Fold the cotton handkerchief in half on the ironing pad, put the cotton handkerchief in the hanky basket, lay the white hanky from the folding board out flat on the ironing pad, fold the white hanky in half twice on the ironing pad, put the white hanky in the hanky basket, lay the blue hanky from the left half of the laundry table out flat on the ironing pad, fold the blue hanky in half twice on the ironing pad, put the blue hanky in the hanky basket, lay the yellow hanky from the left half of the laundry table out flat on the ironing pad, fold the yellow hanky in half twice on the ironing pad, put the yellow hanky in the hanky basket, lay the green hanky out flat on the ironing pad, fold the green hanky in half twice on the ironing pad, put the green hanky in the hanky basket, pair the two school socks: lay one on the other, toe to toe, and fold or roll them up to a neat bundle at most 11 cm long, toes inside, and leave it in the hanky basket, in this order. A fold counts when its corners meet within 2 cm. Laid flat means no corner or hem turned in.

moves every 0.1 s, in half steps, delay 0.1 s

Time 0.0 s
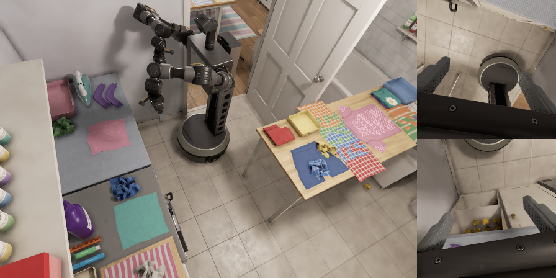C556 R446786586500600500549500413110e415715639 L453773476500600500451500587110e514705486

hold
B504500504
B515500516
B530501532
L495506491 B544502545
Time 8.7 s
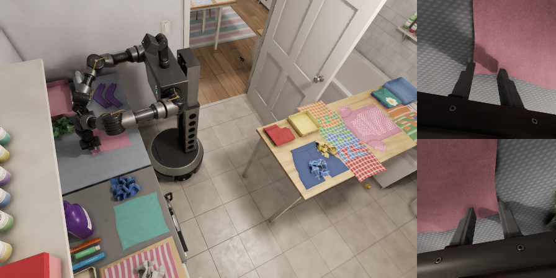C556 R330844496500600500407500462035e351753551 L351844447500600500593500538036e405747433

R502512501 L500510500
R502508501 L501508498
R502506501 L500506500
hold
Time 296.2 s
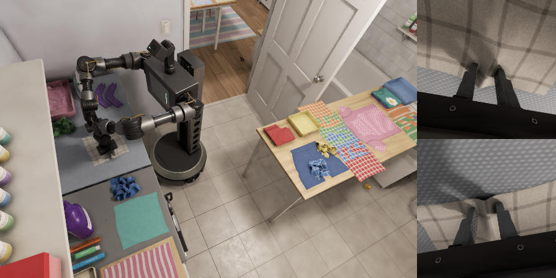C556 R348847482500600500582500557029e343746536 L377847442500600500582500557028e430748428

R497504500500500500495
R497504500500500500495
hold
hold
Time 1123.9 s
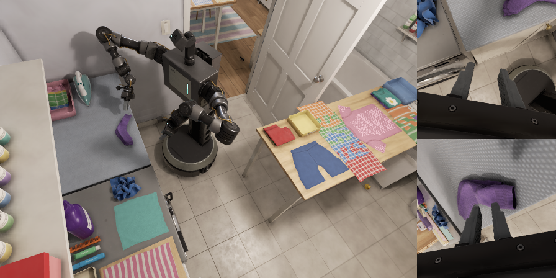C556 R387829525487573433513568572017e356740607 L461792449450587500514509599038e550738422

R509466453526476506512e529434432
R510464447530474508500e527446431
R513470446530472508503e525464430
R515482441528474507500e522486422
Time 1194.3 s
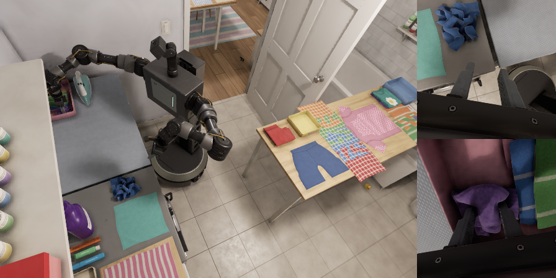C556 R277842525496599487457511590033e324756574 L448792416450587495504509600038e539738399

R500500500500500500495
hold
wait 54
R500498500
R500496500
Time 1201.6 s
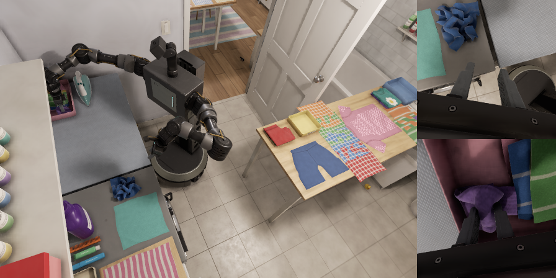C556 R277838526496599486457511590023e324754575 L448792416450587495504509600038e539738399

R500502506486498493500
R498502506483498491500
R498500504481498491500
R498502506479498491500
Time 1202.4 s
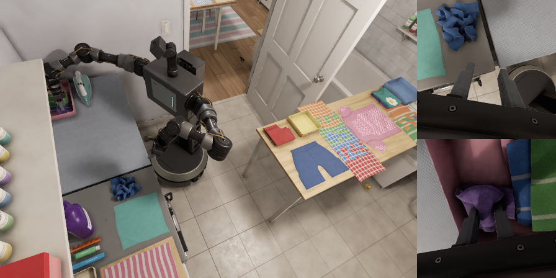C556 R276839527509592461458539582023e325759584 L448792416450587495504509600038e539738399

R498500506481498491500
R500500504483498491500
R500500502486500493500
R500500502492500497500
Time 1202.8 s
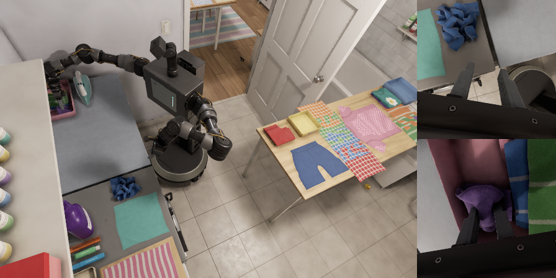C556 R276839528515585450460551576023e325762585 L448792416450587495504509600038e539738399

R500500502496500500500
hold
hold
R500502500
R500504500
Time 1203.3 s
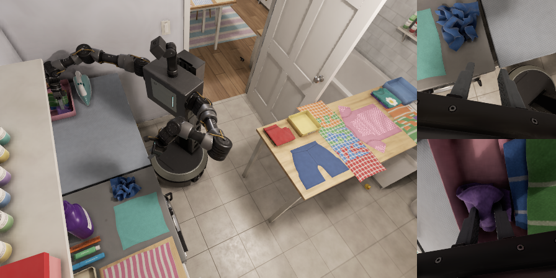C556 R276839529515584449460553575023e325762586 L448792416450587495504509600038e539738399

R500508500
R500510500
R500510500
R502510500
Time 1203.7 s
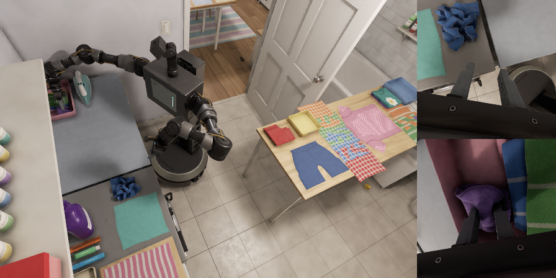C556 R276840529515584449460553575023e325763586 L448792416450587495504509600038e539738399

R502506496
R505502492
R505500490
R505500490
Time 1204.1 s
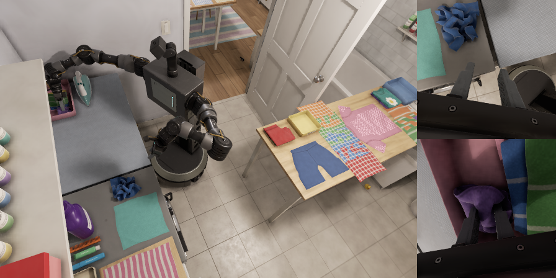C556 R276842528515585449460553575023e325764586 L448792416450587495504509600038e539738399

R505500490
R505500488
R505500490
R505500492
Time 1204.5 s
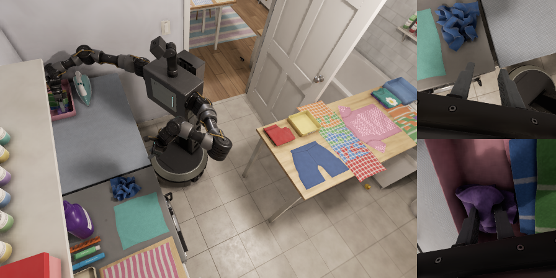C556 R277842525515585449460553575023e325764585 L448792416450587495504509600038e539738399

R504500494
hold
R502500498
hold
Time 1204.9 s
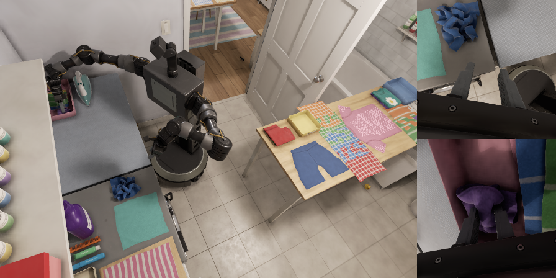C556 R278842524515585449460553575023e325764586 L448792416450587495504509600038e539738399

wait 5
R500498498500500500506
R502498496500500500511
R502496494
R502496494500500500512
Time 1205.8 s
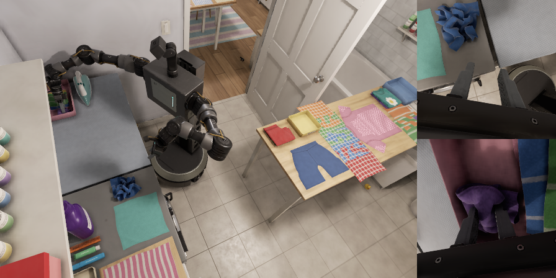C556 R278841524515585449460553575033e325764586 L448792416450587495504509600038e539738399

R502496496
R502498496500500500504
R502498496
R502498496
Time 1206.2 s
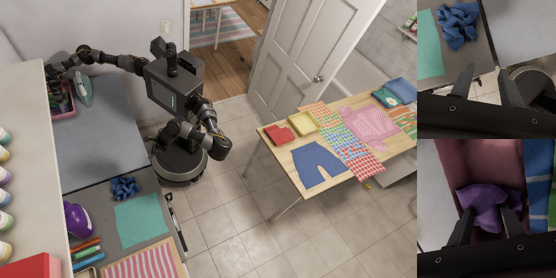C556 R279841523515585449460553575042e325763586 L448792416450587495504509600038e539738399

hold
hold
R500494502
R500486506
R497480510
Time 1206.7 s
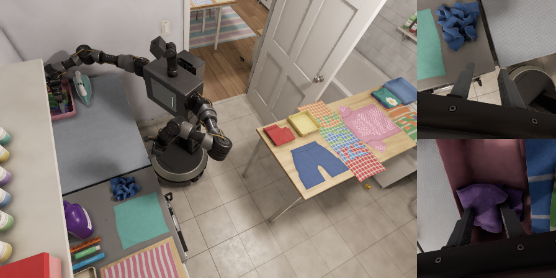C556 R279840523515585449460553575042e325763586 L448792416450587495504509600038e539738399

R497476512
R497474512504500502500
R497474512506500504500
R497474510510502507500
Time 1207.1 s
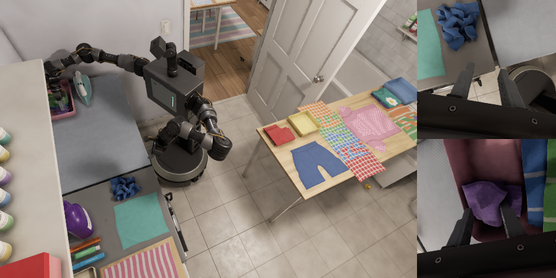C556 R278835525515585449460552575042e325761587 L448792416450587495504509600038e539738399

R497474510513502509500
R495472508515502511500
R495474508515502511500
R498476506515502511500
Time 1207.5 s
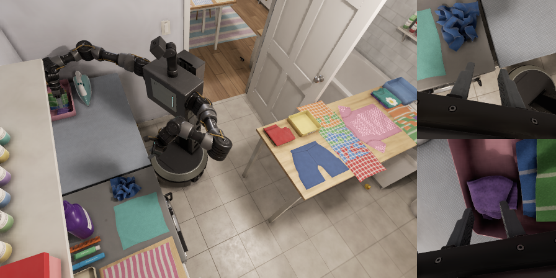C556 R277829527508590458458541581042e326756588 L448792416450587495504509600038e539738399

R498478506513502509500
R498482506510500507500
R498488504506500504500
R500494502504500502500
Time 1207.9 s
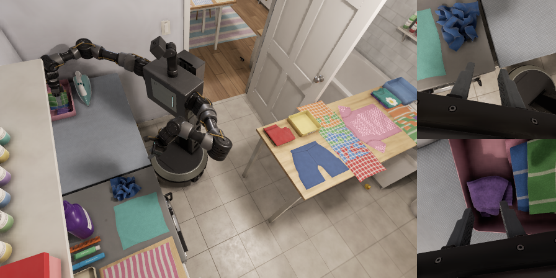C556 R277825528502594465456533584042e326753588 L448792416450587495504509600038e539738399

hold
hold
hold
R512488497498500506506
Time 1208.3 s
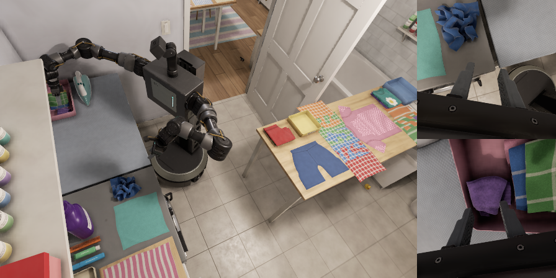C556 R277825529501594466456531584042e326752588 L448792416450587495504509600038e539738399

R527474492495500510513e511494545
R543462483493500514500e516494559
R556462478493500514504
R566470470493500512500
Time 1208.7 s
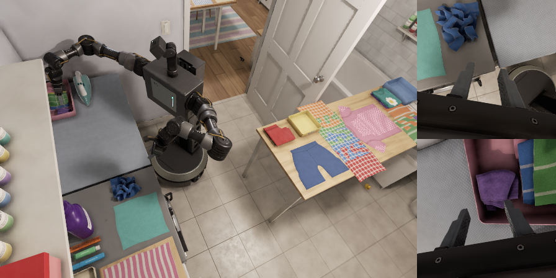C556 R283819526494593463454530583059e328752595 L448792416450587495504509600038e539738399

R568482466495500510500
R573488463495500508500
R573490463498500506505
R572490465498500504500
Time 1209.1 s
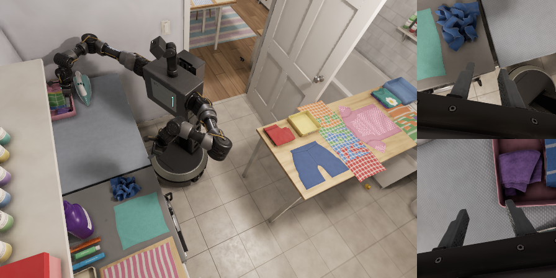C556 R297816519487591460452529583064e330753602 L448792416450587495504509600038e539738399

R572490465498500506500
R570490465496498506500
R570490465496498506500e497484482
R566490466496500504500e497476478
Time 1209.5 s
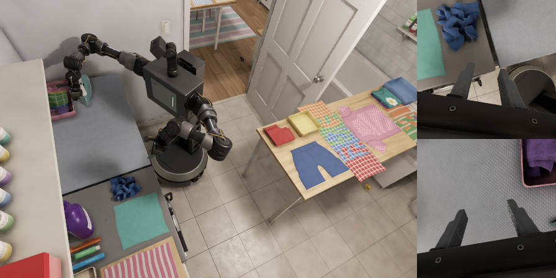C556 R312814512483589459451529582064e330752601 L448792416450587495504509600038e539738399

R558492470498500504506e496478474
R544494477
R529496486500500502500
R514498493
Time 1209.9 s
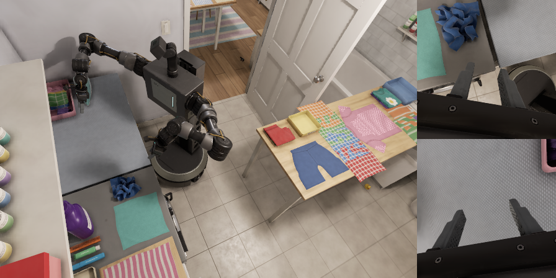C556 R323812506481588458450528582070e329748596 L448792416450587495504509600038e539738399

hold
hold
hold
hold
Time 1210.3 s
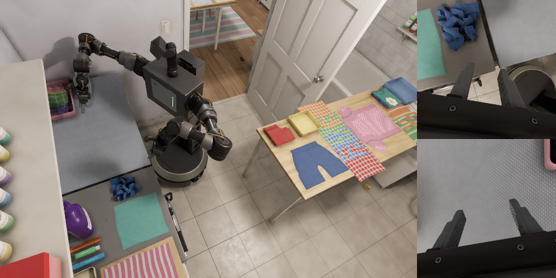C556 R324812505481588457450528582070e329747594 L448792416450587494504509600038e539738399

hold
hold
hold
hold
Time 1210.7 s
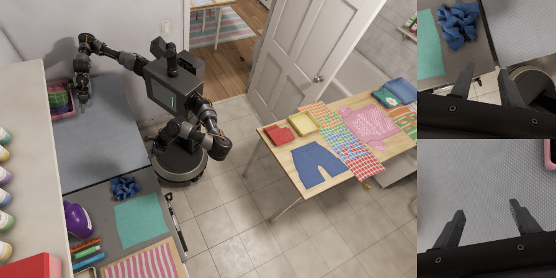C556 R324812505481588457450528582070e329747595 L448792416450587495504509600038e539738399

done
